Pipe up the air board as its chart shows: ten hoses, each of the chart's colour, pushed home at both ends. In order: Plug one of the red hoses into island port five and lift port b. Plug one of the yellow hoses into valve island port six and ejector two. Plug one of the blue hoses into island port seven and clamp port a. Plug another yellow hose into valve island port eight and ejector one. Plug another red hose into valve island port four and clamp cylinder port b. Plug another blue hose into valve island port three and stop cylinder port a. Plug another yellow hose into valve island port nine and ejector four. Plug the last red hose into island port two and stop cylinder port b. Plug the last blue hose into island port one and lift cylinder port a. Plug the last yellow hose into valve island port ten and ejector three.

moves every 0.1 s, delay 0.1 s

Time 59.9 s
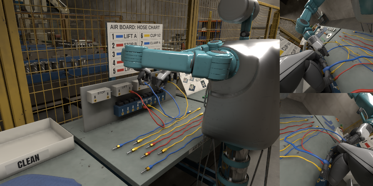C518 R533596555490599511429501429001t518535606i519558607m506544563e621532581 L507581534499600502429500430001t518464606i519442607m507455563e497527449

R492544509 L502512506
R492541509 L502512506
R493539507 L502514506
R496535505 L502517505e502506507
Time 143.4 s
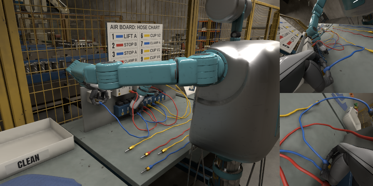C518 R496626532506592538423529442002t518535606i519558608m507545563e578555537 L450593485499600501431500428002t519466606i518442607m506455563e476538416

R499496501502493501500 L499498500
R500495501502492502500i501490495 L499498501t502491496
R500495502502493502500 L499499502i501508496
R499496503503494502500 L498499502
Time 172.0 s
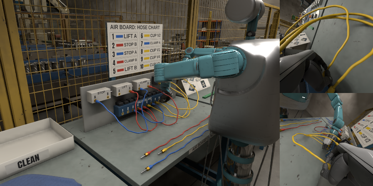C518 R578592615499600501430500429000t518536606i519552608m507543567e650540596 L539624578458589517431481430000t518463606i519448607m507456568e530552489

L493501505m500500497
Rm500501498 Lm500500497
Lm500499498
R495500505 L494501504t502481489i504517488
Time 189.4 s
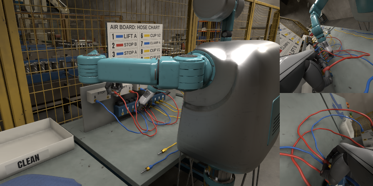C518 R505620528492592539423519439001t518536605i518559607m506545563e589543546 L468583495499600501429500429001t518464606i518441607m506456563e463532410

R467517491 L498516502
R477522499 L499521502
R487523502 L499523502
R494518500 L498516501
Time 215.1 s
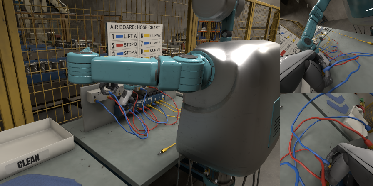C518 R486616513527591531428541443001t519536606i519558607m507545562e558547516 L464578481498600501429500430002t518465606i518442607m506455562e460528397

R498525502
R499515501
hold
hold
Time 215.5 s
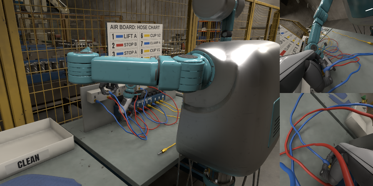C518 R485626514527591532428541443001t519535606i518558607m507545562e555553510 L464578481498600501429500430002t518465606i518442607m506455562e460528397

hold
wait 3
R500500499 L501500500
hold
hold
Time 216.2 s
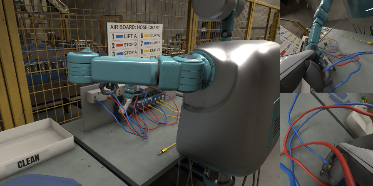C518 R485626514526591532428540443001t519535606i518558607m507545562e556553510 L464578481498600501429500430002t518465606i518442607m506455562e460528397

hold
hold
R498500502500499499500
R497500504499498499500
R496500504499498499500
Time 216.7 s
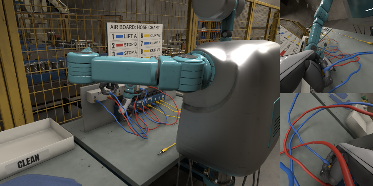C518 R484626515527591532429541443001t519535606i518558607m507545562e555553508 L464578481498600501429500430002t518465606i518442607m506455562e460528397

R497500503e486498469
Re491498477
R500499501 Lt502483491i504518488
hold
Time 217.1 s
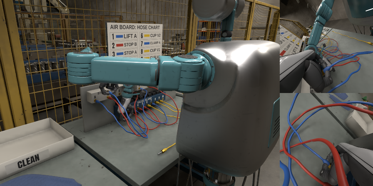C518 R483626516527591531430541441001t519535606i518558607m507545562e550552497 L464578481498600501429500430002t518465606i518442607m506455562e460528397

L500500500
R500500500
hold
hold
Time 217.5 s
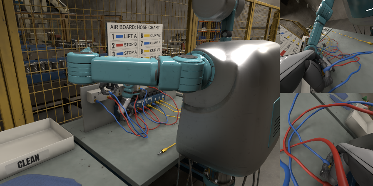C518 R484626516527591532430541441001t519535606i518558607m507545562e550552497 L464578481498600501429500430002t518465606i519442607m506455562e460528397

R499500500e508501517
R502500497501501501500e514502536
R505501497e516501534
R505500496500501501500e511500521
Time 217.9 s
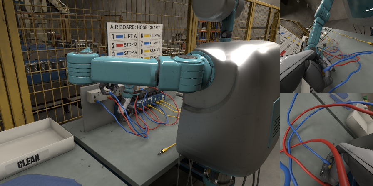C518 R484626515526591533429541442001t519535606i518558607m507545562e554552507 L464578481498600502429500430002t518465606i519442607m506455562e460528397

hold
hold
hold
hold
R500499500 L500499500
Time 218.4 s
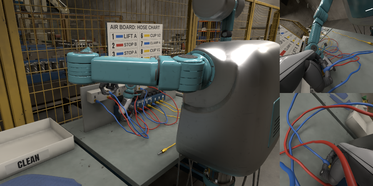C518 R485626515526591532429541443001t519535606i518558607m507545562e555552509 L464578481498600501429500430002t518465606i519442607m506455562e460528397

Re502502508 Le499503500
Re503505513 Le498506500
R500500500e503506514 Le498508500
Re502505511 L500499500e498507500
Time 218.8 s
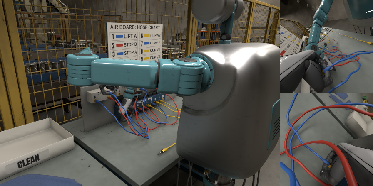C518 R485626514526591532429541443001t519535606i518558607m507545562e556554513 L464578481498600501429500429002t518465606i519442607m506455562e459530396

R500500500500501500500
hold
hold
L500501500
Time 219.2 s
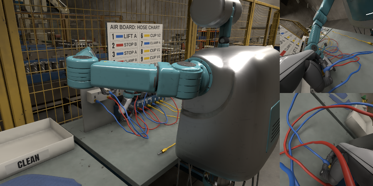C518 R485626514526591532428541443001t519535606i518558607m507545562e556555515 L464578481498600501429500430002t518465606i519442607m506455562e459531396

hold
hold
R499500501500498499500
R497500503
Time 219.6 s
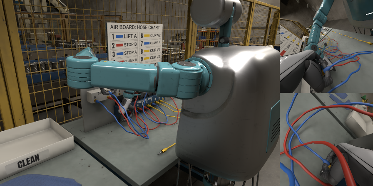C518 R485626515526591532429541443001t519535606i518558607m507545562e556555515 L464578481498600501429500430002t518465606i519442607m506455562e459531396

R496500503499498500500
R496500503
R497499504500500500500
R497499504
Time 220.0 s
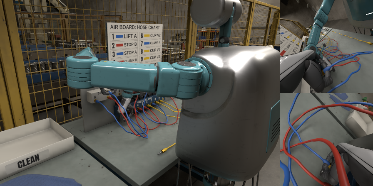C518 R483626516526591532430541441001t519535606i518558607m507545562e554555510 L464578481498600501429500430002t518465606i519442607m506455562e459531396

hold
R499500501
hold
hold
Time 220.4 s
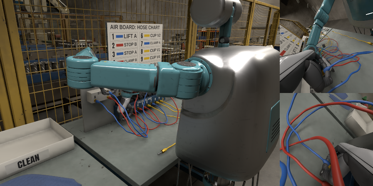C518 R483626517526591532430541441001t519535606i518558607m507545562e553555508 L464578481498600501429500430002t518465606i519442607m506455562e459531396

hold
R500499500501498500500t501516491i503485491
R500498501501496501500t501514493i503486493
R500498501501495501500t501513493i503488493
R499498501501495501500t501512494i502488494
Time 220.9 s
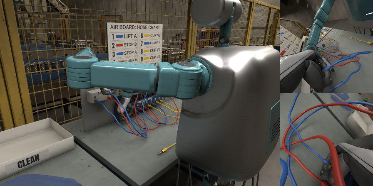C518 R483626517524591534432541439001t518535606i518558607m507545562e553555509 L464578481498600501429500430002t518465606i519442607m506455562e459531396

R499497501502495502500i502489494
R499497501503495503500t501511494
R499497502503494503500i502490494
R499497502503495503500
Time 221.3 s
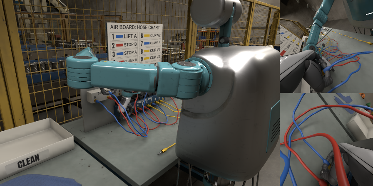C518 R482625518519590538436541435002t518535606i518558608m507545562e555555512 L464578481498600501429500430002t518465606i519442607m506455562e459532396

R497498503504496504500t501510495i502490495
R496499504504497504500
R496499503
Rt500510495
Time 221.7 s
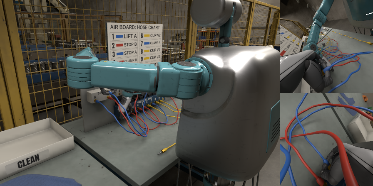C518 R481624519512589543437541434002t519535606i518558608m507545562e556554515 L464578481498600501429500430002t518465606i519442607m506455562e459532396

hold
hold
Rt500507496i501492496
Rt500503499i500497499
R499499501t500499500i500501500
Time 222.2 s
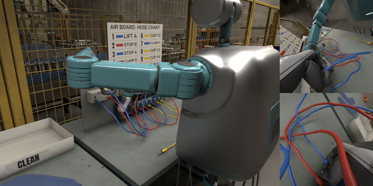C518 R481624519512589544437541434002t519535606i518558608m507545562e556554515 L464578481498600501429500430002t518465606i519442607m506455562e459531396

Rt500499500
Rt500498500i500502500
Rt500498500i500502500
Rt500496500i500504499
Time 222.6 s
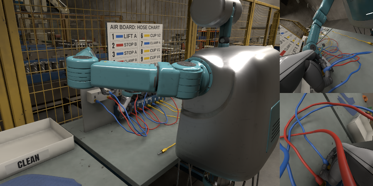C518 R480624519512589544437541434006t519532607i518561608m507545562e556554515 L464578481498600501429500430002t518465606i519442607m506455562e459531396

hold
Rt500499500m500499504
Rt499500500m500499506
R501501499
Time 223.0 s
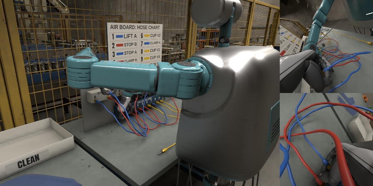C518 R480624519512589544437541434010t519530607i518564607m507545564e556554515 L464578481498600501429500430002t518465606i519442607m506455562e459531396

R504501496m500500506
R507501493501501501500m500500506
R509501491
R509501491500501500500m499499503e509504511
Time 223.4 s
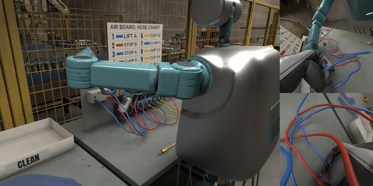C518 R482624517512589544436541435009t518530606i518564607m507544572e558554518 L464578481498600501429500430002t518465606i519442607m506455562e459532396

R505501495
hold
hold
Rt500503500i500498500
Rt500505500i500496500
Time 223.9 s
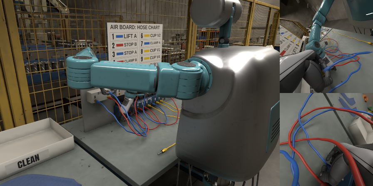C518 R484625515512589544436541435008t518530606i518564607m506543574e560555520 L464578481498600501429500430002t518465606i519442607m506455562e459532396

Ri500496500
Ri500495500
Ri500495500 Lt502483492i504518487
Rt499501500i500495500
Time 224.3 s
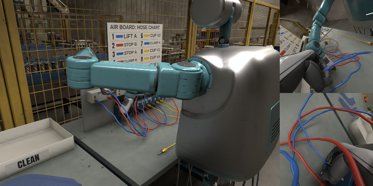C518 R484625515512589544436541435002t518535607i518560608m506543574e560555520 L464578481498600501429500430002t518465606i519442607m506455562e459532396

Rt500502500i501495500
Rt500502500i501495500
Rt500503500i501495500
Ri501495499
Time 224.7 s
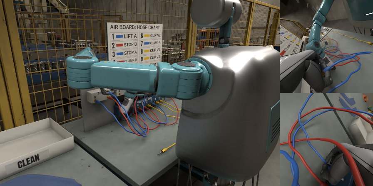C518 R484625515512589544436541435000t518536607i519555608m506543574e560555520 L464578481498600501429500430002t518466606i519443607m506455562e459532396

Rt500504500i501495499
Rt500503498i500496498
R500500501t501511493i502489493m501500498
R497500504t502519488i503483487m501500497
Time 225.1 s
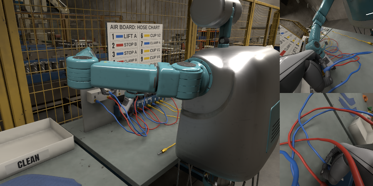C518 R484625515512589544436541435000t518536607i519553609m506543573e560555520 L464578481498600501429500430002t518466606i519443607m506455562e459532396

R493500507t503521486i505481486m500500497
R491500509m500500497
R491500510m500500497
R491500512i504482487m500500497
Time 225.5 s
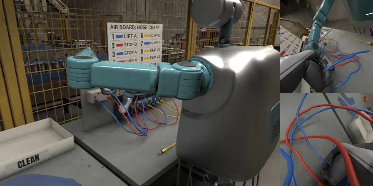C518 R482625517512589544436541435000t518537606i519552608m507543570e558555517 L464578481498600502429500430002t518466606i519443607m506455562e459532396

R491500512m500500497
Rm500500497
R496500506m500500497
Rm500500497
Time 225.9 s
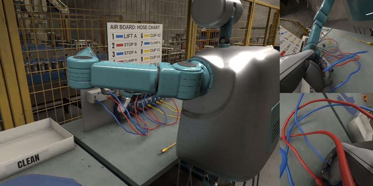C518 R480625519512589544436541435000t518537606i519552607m507543566e556556514 L464578481498600502429500430002t518466606i519443607m506455562e459532396

Rm500501498
Rt502520488m500501498
hold
Rm500501499
L497502502
hold
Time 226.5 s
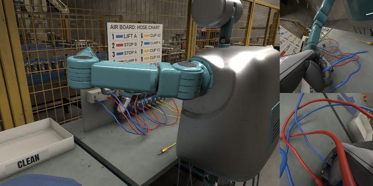C518 R480625519512589544436541435000t518537606i519552607m507545563e556556514 L464578481498600502429500430002t518466606i519443607m506455562e459532396

L498501502
hold
hold
R499500502t502518489i503484489
R501500499t501510494i502493494m500499504
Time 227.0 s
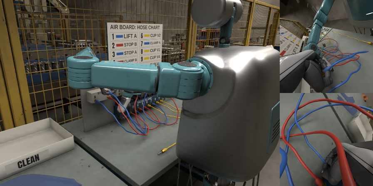C518 R480625519512589544436541435000t518537606i519552607m507545563e556556514 L464578481498600502429500429002t518466606i519443607m506455562e459532397

R501500499t500499499i499505499m500499506
R500499500t499494501i498511500m500498509
R503491496t499493502i495511501m500499508
R507480491t498493501m500500506
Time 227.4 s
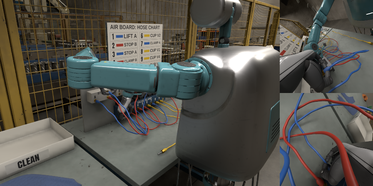C518 R481624518512589544436541435002t518534606i519559607m507543570e557556516 L463578481498600501429500430002t518466606i519443607m506455562e459532397

R511470490t499497500i499502500
R511461491t500500499
R510453492i500499500e508472516
R509449493e507469513
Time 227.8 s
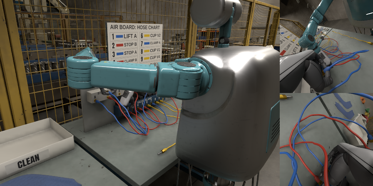C518 R485608514511589544436541435008t517530606i518563608m507543574e562546525 L463578481498600501429500430002t518466606i519443607m506455562e459532397

R510447494499500500500e508470512 L500500501
R512448495498500501500 L503500504
R518451503496501503500 L509501513
R524458512492501506500 L516503524
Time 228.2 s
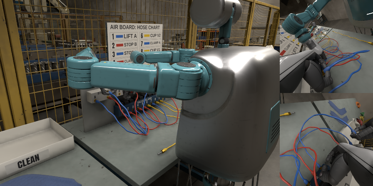C518 R491586512509590542435537434008t517530606i518563608m507543574e567535532 L465579483499600501429500430002t518466606i519443607m506455562e459532399

R529473521489500510500 L523504535
R531487526487500512500 L528505541e508499538
R532496528486500512500e556516529 L529506543500500499500e512498541
R530498527487500511500 L526507541
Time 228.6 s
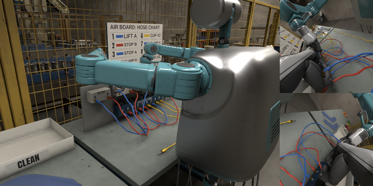C518 R503578522494597525430514430008t517530606i518563608m507543574e588538546 L475581500499600501429500430002t518466606i519443607m506455562e462532414

R522499521490500509500 L519515532
R514501513493500505500 L510526521
R505500506497500502500 L502529511
R501500502 L499526503
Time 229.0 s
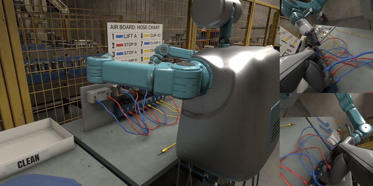C518 R509578528485598515430500429008t517530606i518563608m507543574e600543549 L481590510500600501429500430002t518466606i519443607m506455562e466537424

L499515500
L500505500
hold
hold
hold
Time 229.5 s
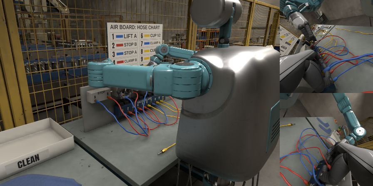C518 R509578528485598515430500429008t517530606i518563608m507543574e600543549 L480594510499600501429500430002t518466606i519443607m506455562e466539424

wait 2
L501499499
hold
L501499499
hold
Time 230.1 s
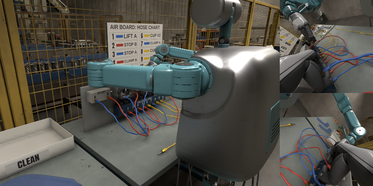C518 R509578528485598515430500429008t517530606i518563608m507543574e600543549 L481593510499600501429500430002t518466606i519443607m506455562e466539424

L500500500
hold
L499500501500499500500
L498500503500498500500
L497500505500498501500
L497500505
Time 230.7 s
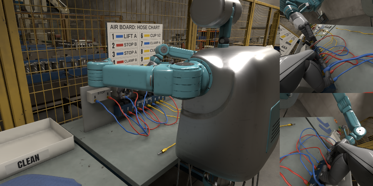C518 R509578528485598515430500429008t517530606i518563608m507543574e600543549 L480593511499600501430500428002t518466606i519443607m506455562e467539425

L497499505500499500500
L496499504e502497505
L497500503
L498500502
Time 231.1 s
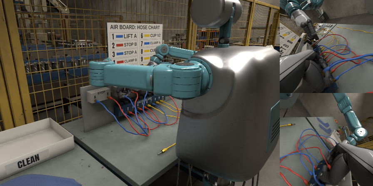C518 R509578528485598515430500429008t517530606i518563608m507543574e600543549 L479593512499600501431500428002t518466606i519443607m506455562e467539426

L499499501
hold
hold
L496498504
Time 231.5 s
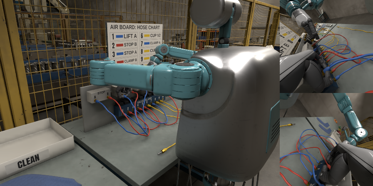C518 R509578528485598515430500429008t517530606i518563608m507543574e600543549 L478593513499600501431500428002t518466606i519443607m506455562e468538427

L493496508t502485492i503515489
L494497506500501500500t502487494i503514491
Lt501488495i502513492
L498500501t501489495i502512492
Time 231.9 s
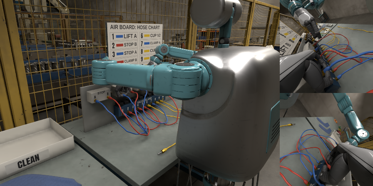C518 R509578528485598515430500429008t517530606i518563608m507543574e600543549 L477592515499600501430500428002t518466606i519442607m506455562e469539430

Lt501490495i502511493
hold
Lt500490495
Li501509494
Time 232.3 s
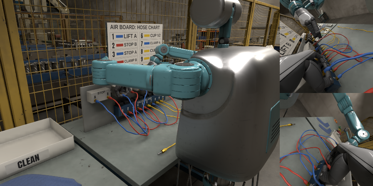C518 R509578528485598515430500429008t517530606i518563608m507543574e600543549 L476592515499600501430500428003t519467607i520443607m506455562e469539430

hold
Lt501492497i502507496
Lt500497499i500503499
Lt500501500i499500500
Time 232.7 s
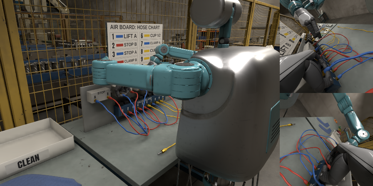C518 R509578528485598515430500429008t517530606i518563608m507543574e600543549 L477592515499600501430500428003t518467607i519443607m506455562e469539430

Lt500501500i499499500
Lt500502500i500498500
Lt500502499i500498499
Lt500504501i500496500
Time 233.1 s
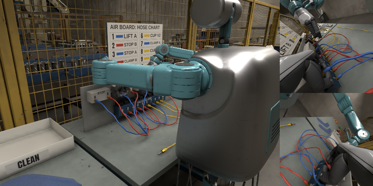C518 R509578528485598515430500429008t517530606i518563608m507543574e600543550 L476592515499600501430500428006t519469608i519441607m506455562e469539430

Lt499503500i499497500
Lt499501500i499497501m500501503
Lt499499499m500502507
Li500498500m500502508
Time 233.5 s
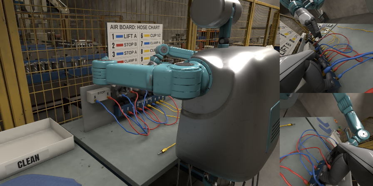C518 R509578528485598515430500429008t517530606i518563608m507543574e600543550 L476592515499600501430500428011t518472608i518438607m506455563e469539430

L504500497i500499500m500501507
L508501493m500500505
L509501490500501500500m500499504
L509501491m500500502
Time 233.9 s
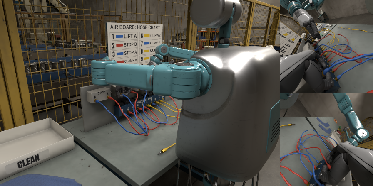C518 R509578528485598515430500429008t517530606i518563608m507543574e600543550 L478592514499600501430500428009t518471607i518436608m506457572e468538428

L506501494m500499501
R500500500 Lm500500501
hold
Lt500497499i500502500
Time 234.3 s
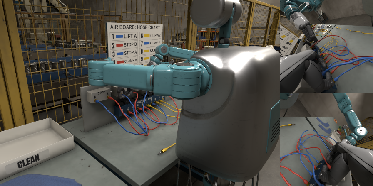C518 R509578528485598515430500429008t517530606i518563608m507543574e600543550 L480593511499600501430500429009t518471607i518436608m506457574e467538425

Lt500495499i500505500
L500499500
Li501505500
Lt500498500i501505500
Li501505500
